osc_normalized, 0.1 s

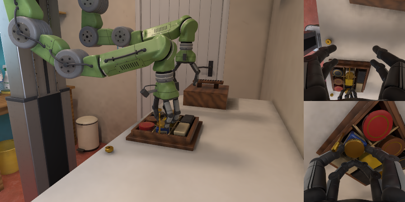R 552 -55 66, 7 9 -99, -77 64 1, 40, tips 23 -26 146, 18 30 147, -18 4 146, -18 -5 146. L 538 249 158, 0 0 -100, 100 10 0, 79, tips 19 48 146, 18 -48 147, -18 -48 147, -18 48 146. Base. Camera 763 -740 333, -36 90 -26, 93 37 0

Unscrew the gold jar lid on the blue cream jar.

[0.002, -0.001, -0.006, 0.001, -0.001, -0.055, 0.63, 0.000, 0.000, 0.000, 0.000, 0.000, 0.000, 0.000, 0.000, 0.000, 0.000, 0.000, 0.000, 0.000, 0.000, 0.000, 0.000, 0.000, 0.000, -0.26, 0.000, 0.000, 0.000, 0.000, 0.000, 0.000, 0.000, 0.000, 0.000, 0.000, 0.000, 0.000, 0.000, 0.000, 0.000]
